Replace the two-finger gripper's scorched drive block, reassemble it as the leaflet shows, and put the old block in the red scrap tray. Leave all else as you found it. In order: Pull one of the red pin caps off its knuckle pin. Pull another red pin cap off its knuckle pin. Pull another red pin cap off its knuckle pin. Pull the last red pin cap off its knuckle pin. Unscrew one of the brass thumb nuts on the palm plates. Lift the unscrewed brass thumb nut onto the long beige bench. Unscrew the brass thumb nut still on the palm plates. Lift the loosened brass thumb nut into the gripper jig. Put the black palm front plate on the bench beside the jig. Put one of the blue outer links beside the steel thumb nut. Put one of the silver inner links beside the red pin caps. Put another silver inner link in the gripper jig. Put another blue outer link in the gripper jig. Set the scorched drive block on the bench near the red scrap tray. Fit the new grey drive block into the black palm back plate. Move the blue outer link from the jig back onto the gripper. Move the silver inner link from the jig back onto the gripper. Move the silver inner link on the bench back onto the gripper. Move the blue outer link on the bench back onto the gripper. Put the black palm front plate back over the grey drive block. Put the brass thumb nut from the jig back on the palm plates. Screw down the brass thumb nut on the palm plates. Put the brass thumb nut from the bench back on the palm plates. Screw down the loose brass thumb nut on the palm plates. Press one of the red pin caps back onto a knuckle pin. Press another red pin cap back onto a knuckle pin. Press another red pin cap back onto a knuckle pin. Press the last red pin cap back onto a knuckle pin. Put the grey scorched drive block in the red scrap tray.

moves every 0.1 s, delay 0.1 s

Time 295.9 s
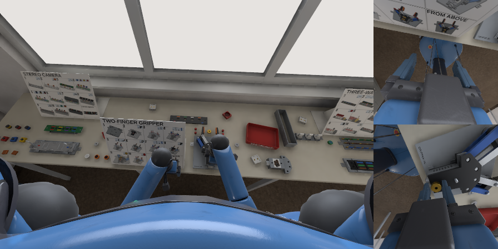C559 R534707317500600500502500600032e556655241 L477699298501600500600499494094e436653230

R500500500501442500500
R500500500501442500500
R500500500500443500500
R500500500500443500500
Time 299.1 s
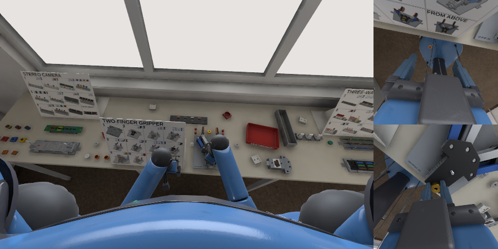C559 R534707316500600501568499573024e556655240 L477699298501600500600499494094e436653229

R500499499500558500500
R500499499500558500500
R500499499500557500500
R500499499500557500500
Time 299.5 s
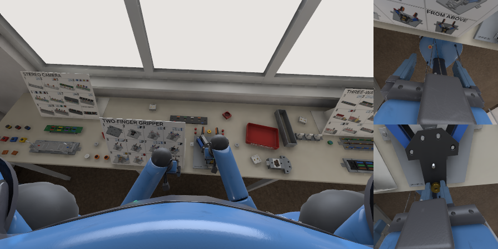C559 R533707316501600500600499493024e556655240 L477699298501600500600499494094e436653230

R500499499500558500500
R500499499500558500500
R500499499500558500500
R500499499500557500500
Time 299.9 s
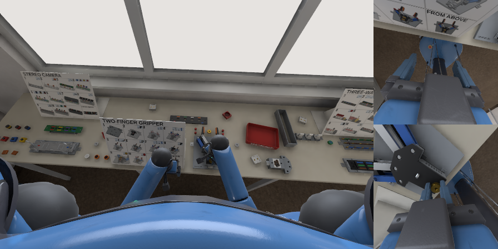C559 R533707316500600500558499418024e556655240 L477699298501600500600499494094e436653230

R501499499500557500500
R501499499500558500500
R500498499500558500514
R500499500500557500508
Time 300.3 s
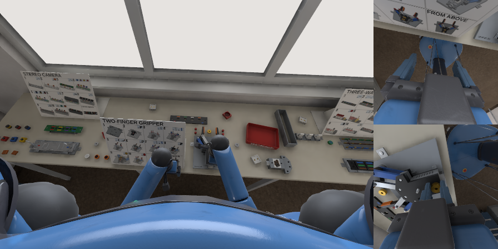C559 R533707316500600499473499404024e557655240 L477699298501600500600499494094e436653230

R501499500500554500500
R501499500500533500500
R500500500500507500500
R499500500500477500500
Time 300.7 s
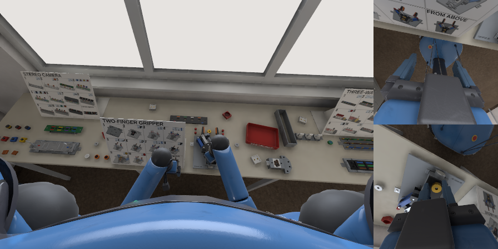C559 R533707317499600500416499445032e556655240 L477699298501600500600499494094e436653230

R499500500500454500500
R500499500500444500500
R501499500500442500500
R500500500500442500500
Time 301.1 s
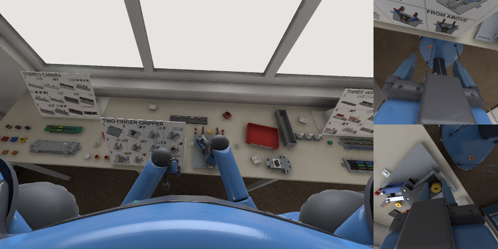C559 R533707316500600499459499409032e556655240 L477699298501600500600499494094e436653230

R500500500500443500500
R500500500500443500500
R500500500500442500500
R500501500500442500500
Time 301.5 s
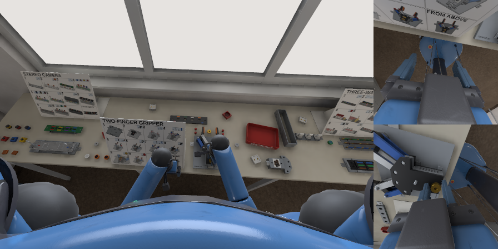C559 R533707316500600500545499411032e556655240 L477699298501600500600499494094e436653230

R500500500500443500500
R500500499500443500500
R500499499500442500500
R500499500500442500500
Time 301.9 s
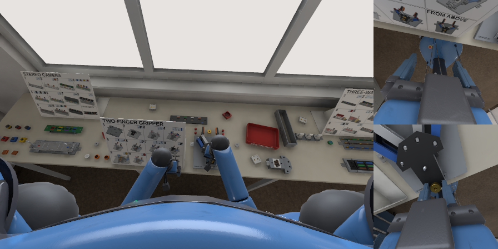C559 R533707316500600500598500478032e556655240 L477699298501600500600499494094e436653230

R500500500500443500500
R500500500500443499500
R500499500500442499500
R500499501500442500500
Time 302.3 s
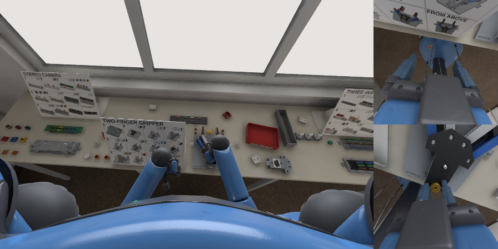C559 R534707316501600501579499562032e556655240 L477699298501600500600499494094e436653230

R500500501500443500500
R500500500500443500500
R500500500500442500500
R500500500500442500500
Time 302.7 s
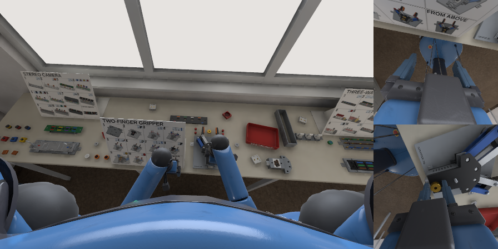C559 R534707317500600501502499600032e556655240 L477699298501600500600499494094e436653230

R500500500500443500500
R500499500500443500500
R500499500500442500500
R500499500500442500500
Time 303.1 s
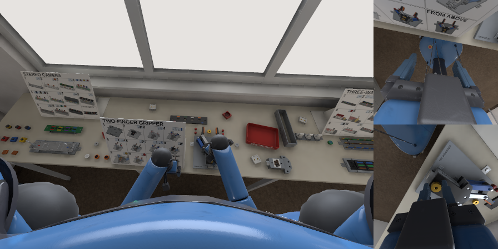C559 R533707317499600500424499565032e556655241 L477699298501600500600499494094e436653230

R500500500500447500486
R501500500500467500500
R501500499
hold
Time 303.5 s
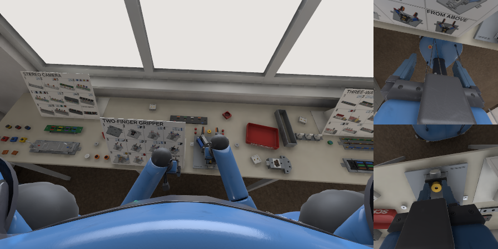C559 R533707317499600500400499498032e556655241 L477699298501600500600499494094e436653230

hold
hold
R501500500500500500500
R501500500500500500492
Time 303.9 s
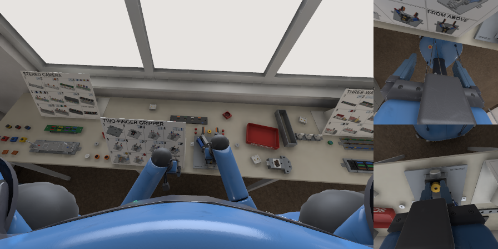C559 R533707317499600500400499496024e557655240 L478699298501600500600499494094e437653230

hold
hold
R501500500500525500500
R501500500500549500500
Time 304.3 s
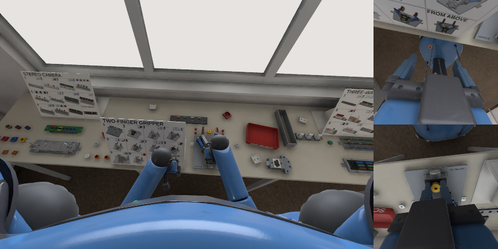C559 R533707317499600500400499496024e556655240 L477699298501600500600499494094e437653230

R501500500500557500500
R501500500500559500500
R501501501500559500500
R501501501500559500500
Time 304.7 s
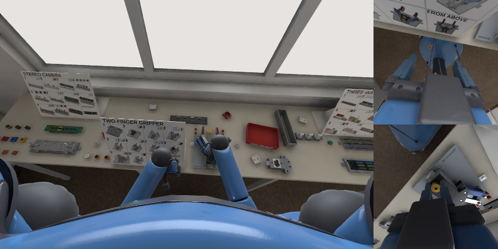C559 R533707317499600500428499569024e556655240 L477699298501600500600499494094e436653230

R501501501500559499500
R501501501500559499500
R501501500500559500500
R500501500500559500500
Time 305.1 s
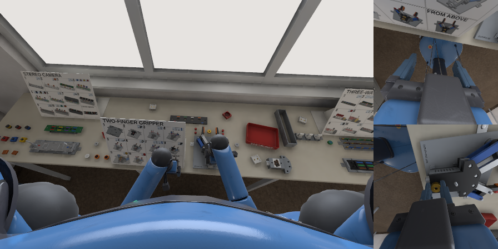C559 R534707317500600501508499600024e556655241 L477699298501600500600499494094e436653230

R500501500500558500500
R501501500500559500500
R501501500500559500500
R501501500500559500500
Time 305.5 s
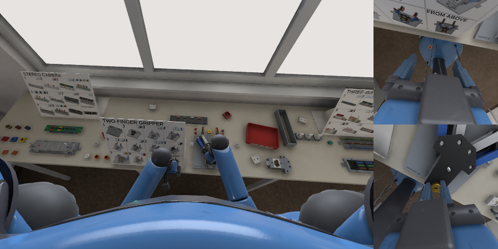C559 R534707317500600500582499557024e556655241 L477699298501600500600499494094e436653230

R500501500500559500500
R500501500500559500500
R500501500500558500500
R500501500500558500500
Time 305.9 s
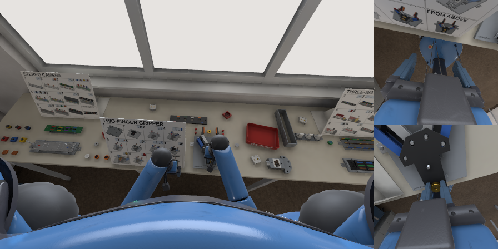C559 R533707316500600500596499472024e556655241 L477699298501600500600499494094e436653230

R500501500500558500500
R500501500500559500500
R500501500500559500500
R500501500500558500500
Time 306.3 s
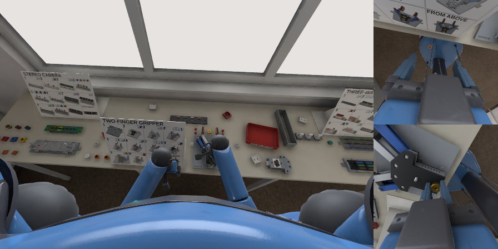C559 R533707316500600500539499408024e556655240 L477699298501600500600499494094e436653230

R500502500500558500500
R500502500500559500515
R500502500500559500508
R500502500500554500500
